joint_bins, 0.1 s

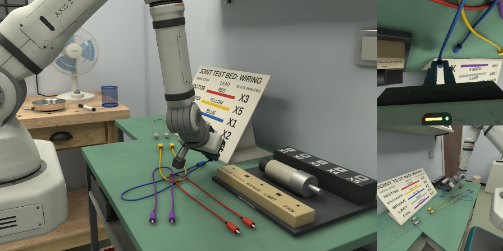R joints 7 40 131 131 43 15, 576 55 50, 61 44 -65, -53 85 8, 13. Torso joints 543. Base. Camera 124 -710 372, 43 87 -26, 90 -44 1

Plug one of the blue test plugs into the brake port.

138 129 121 99 136 154 0 128 128 128 128
